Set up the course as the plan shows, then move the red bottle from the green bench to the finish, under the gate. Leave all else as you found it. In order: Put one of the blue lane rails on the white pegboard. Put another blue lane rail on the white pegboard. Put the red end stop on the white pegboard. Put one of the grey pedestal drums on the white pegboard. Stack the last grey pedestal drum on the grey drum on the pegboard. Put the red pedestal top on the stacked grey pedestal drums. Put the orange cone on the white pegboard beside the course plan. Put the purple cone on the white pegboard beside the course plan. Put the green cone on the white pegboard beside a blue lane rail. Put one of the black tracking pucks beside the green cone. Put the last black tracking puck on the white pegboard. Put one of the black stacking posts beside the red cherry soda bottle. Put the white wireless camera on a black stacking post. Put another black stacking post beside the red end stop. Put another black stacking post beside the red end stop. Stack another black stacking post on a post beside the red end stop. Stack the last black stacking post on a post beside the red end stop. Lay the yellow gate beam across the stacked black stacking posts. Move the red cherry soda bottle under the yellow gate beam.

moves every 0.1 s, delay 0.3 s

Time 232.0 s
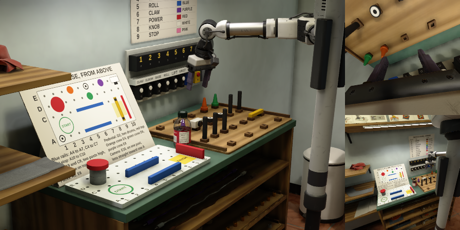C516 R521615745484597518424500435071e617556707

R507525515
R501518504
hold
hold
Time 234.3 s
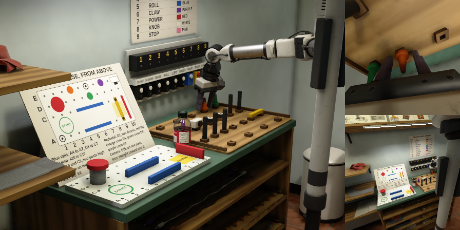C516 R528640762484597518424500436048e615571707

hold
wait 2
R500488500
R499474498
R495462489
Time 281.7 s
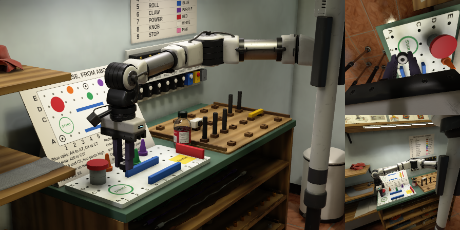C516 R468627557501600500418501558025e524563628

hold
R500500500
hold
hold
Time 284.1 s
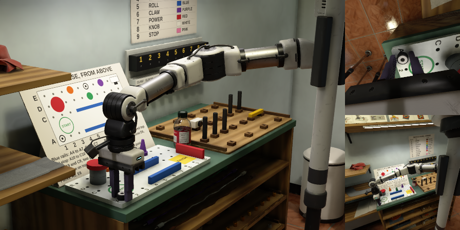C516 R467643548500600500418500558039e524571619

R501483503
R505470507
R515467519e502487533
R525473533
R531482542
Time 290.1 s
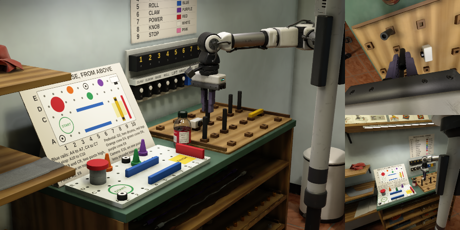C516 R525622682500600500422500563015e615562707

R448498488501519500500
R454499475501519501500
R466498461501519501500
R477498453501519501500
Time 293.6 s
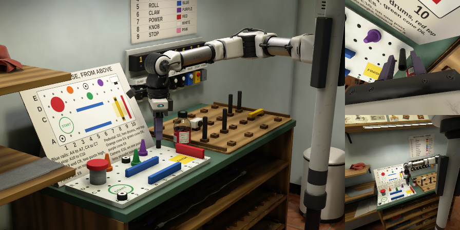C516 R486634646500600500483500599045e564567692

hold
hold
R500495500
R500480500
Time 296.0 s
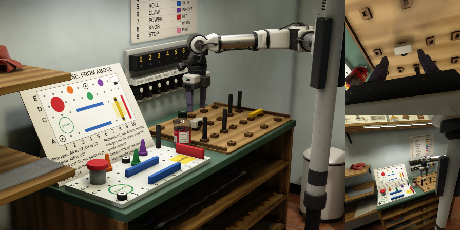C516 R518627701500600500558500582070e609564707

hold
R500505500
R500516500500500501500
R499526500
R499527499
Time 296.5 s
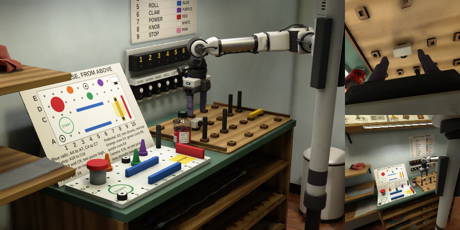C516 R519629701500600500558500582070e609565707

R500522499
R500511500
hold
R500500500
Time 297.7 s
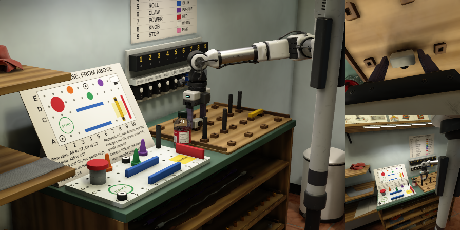C516 R518641701500600500558500582070e609571707

R500499500500500500490
R500499500500500500490
R500500500500500500490
hold
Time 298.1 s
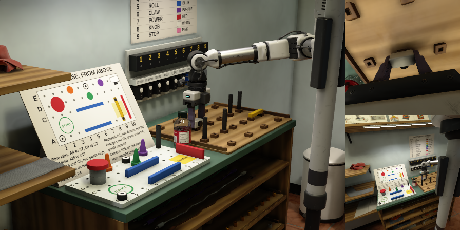C516 R518641701500600500558500582051e609571707

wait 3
R500489500
R498476499
R492465493
R485461486
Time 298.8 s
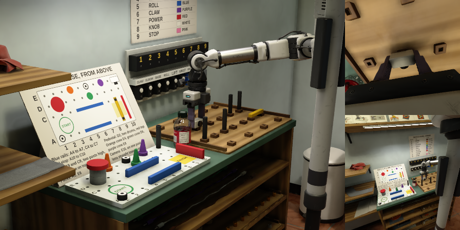C516 R519641701500600500558500582051e609571707

R477462479
R471465474
R469469470e466488495
R469471467
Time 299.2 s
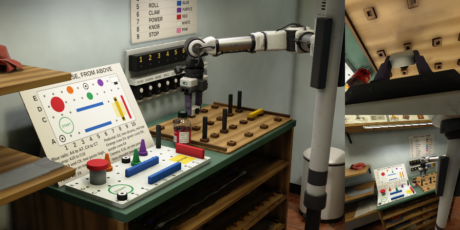C516 R514626697499600500558500582051e606564707

R470474464
R472478461
R476483457
R480486454
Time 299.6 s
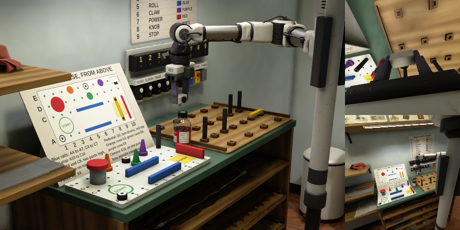C516 R502614685500600500558500582051e593559705

R484492450500500500500
R488498449
R490508452
R492516459
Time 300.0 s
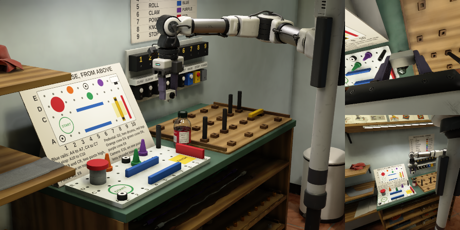C516 R493607666500600500558500582051e579554700

R495523474
R498523488500500500500
R500515497
R500506500
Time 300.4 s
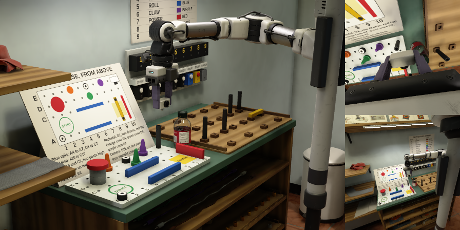C516 R489611648500600500558500582051e568554695

hold
hold
R496502499
R493505498
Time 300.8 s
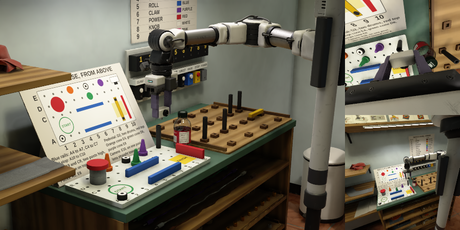C516 R489616646500600500558500582051e566557694

R493508498
R496508499
R499505499
R500502500
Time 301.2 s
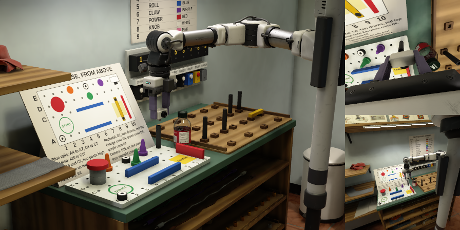C516 R487618646500600500558500582051e565558693

hold
hold
R500501500
R500503500
R500506500
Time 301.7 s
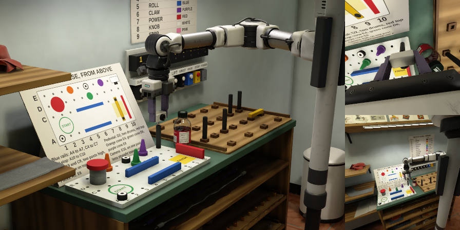C516 R486620646500600500558500582051e564559693

R500506500
R500506500
R500506500e499506500
R500505500e501506500
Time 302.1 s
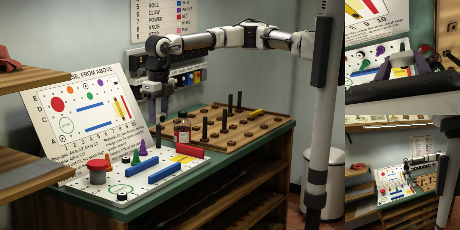C516 R486621646500600500558500582051e564559693

hold
hold
hold
hold
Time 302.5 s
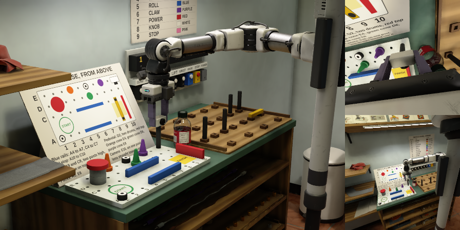C516 R486623646500600500558500582051e564562693

R500501500500500500514
hold
hold
hold
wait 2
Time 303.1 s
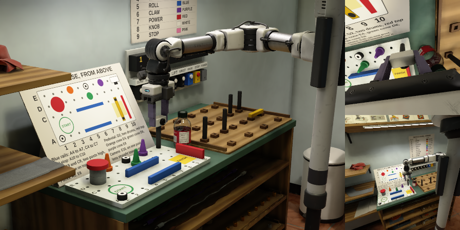C516 R486623646500600500558500582053e565562693

R500493500
R500479500
R504466503500498500500
R514460508500494500500
R525462514500490500500
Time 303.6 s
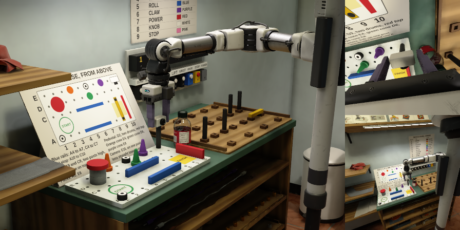C516 R486623646500600500558500582065e565561693

R535469520500486500500
R541479523500484499500
R544489524500482499500e545501518
R545500524500482499500
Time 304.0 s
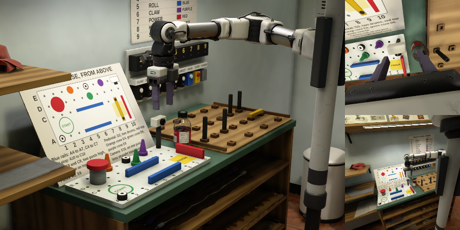C516 R492608649499600500551500586065e570554696

R545511524499482500500
R541521523499484500500
R535530519500486499500
R525533513500490499500
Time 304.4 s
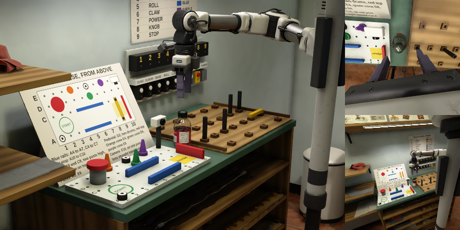C516 R509603659500600501529499596065e588553703

R513530507
R504522502
R501511500
hold
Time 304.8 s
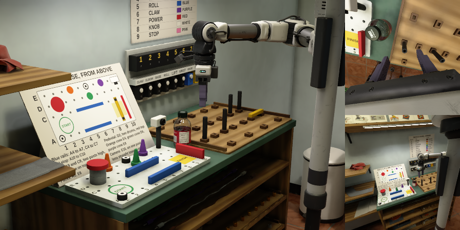C516 R523614667500600500510500600065e605559707

hold
R500500500
R500504500500500500469
R500512500
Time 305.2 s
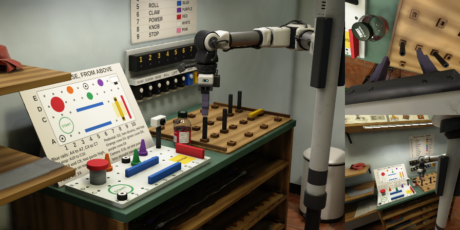C516 R525619667500600500509500600065e607562707

R500521500
R500526500
R500526499
R500521500e501515499
R500514500e500510499
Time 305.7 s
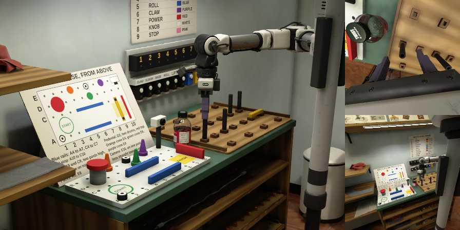C516 R525624667500600500509500600064e607564707

R500507500e499505499
hold
hold
hold
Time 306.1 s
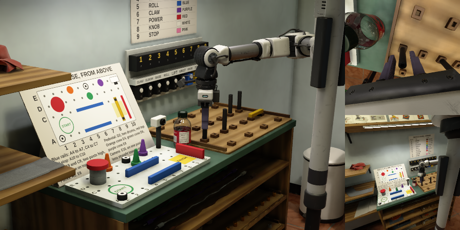C516 R525633667500600500509500600034e607569707

R500500500500500500466
hold
hold
hold
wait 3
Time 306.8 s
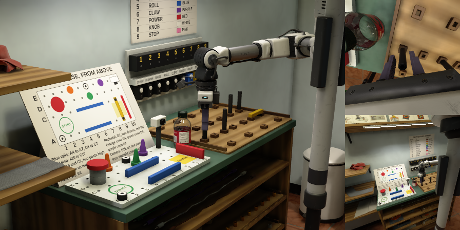C516 R525633667500600500509500600026e606570707

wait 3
R500489500
R500478498
R498468489500498500500
R497464478500494500500
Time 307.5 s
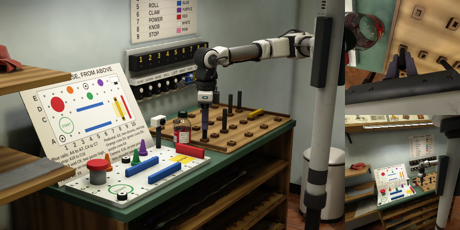C516 R525633667500600500509500600016e606570707

R495467466500490500500
R494474458500487500500
R489482453500485500500
R483487454500485500500
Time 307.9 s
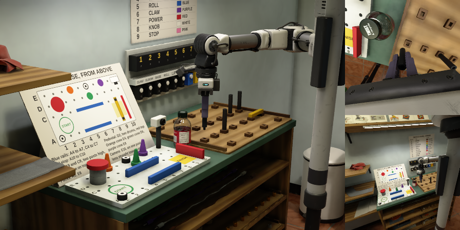C516 R524620661500600500504500600016e604564707

R475495457500485500500
R468502462500485500500e449504482
R462510468499485500500
R460517473499486500500
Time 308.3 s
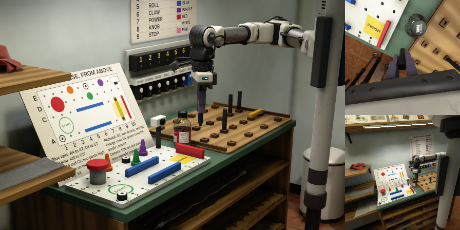C516 R519613643500600501483499599016e589559704

R463525479500489500500
R470530484500492501500
R482530490500495501500
R493526496
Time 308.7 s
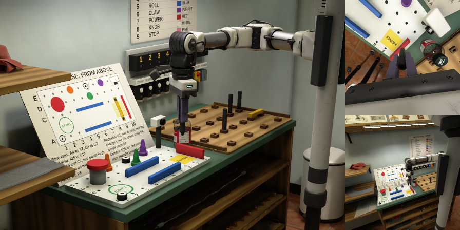C516 R503617630501600500463500593016e569561696

R499515500
R500506501
hold
hold
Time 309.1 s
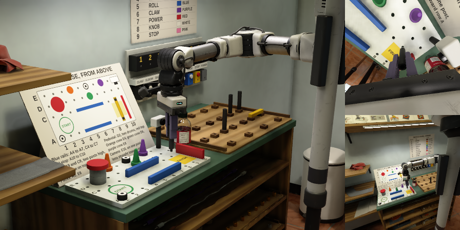C516 R497629626500600500458500591016e561566690

hold
R500502500
R501504500
R501506500
R500506500
R500506500
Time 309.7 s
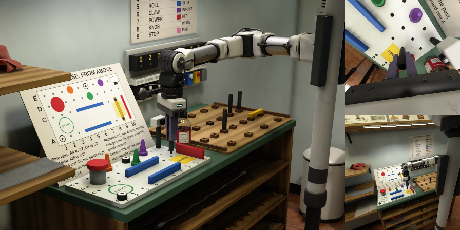C516 R497629626500600500458500591016e561567690

R500506500
R500506500
R500506500
R500505500
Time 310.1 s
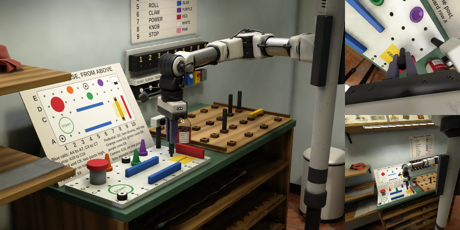C516 R497632626500600500458500591016e561568690

hold
hold
R500501500500500500519
hold
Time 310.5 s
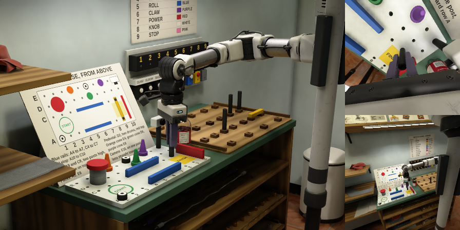C516 R497634626500600500458500591016e561569690

hold
hold
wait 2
R500498500
R500487500
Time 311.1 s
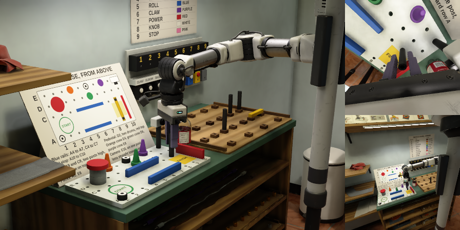C516 R497635626500600500458500591032e561569690

R500472501
R502459503
R504453507500499500500
R511455516500496500500
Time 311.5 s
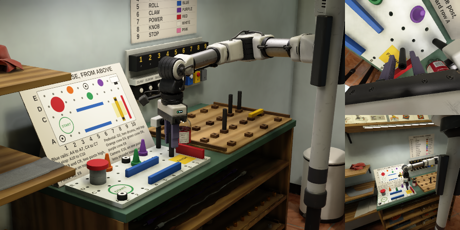C516 R497633626500600500458500591035e561568690

R518460526500493500500
R523469534500492500500e536489520
R526477539500491500500
R528485541500490499500
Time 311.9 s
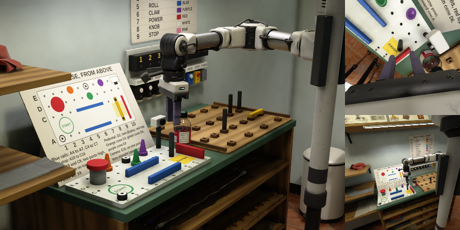C516 R499615629500600500456500590035e564559693

R529488543500490499500
R530492543500490500500
R530495543500490500500
R530499543500490500500
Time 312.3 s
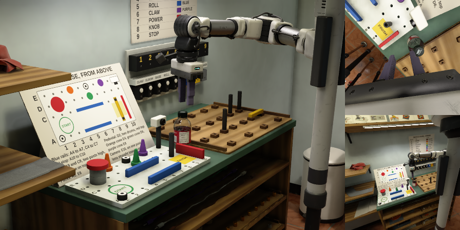C516 R509605645499600500445500583035e581555701

R530502543500490499500e549509507
R530506543500490500500e547512504
R530509543500490500500e546511501
R530511543500490500500
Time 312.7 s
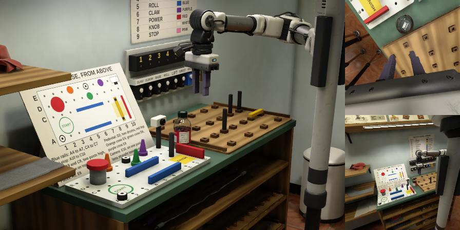C516 R522602662499600500433500574035e601556706

R529514542501490499500
R526520538501492500500
R522527532500495500500
R514528520
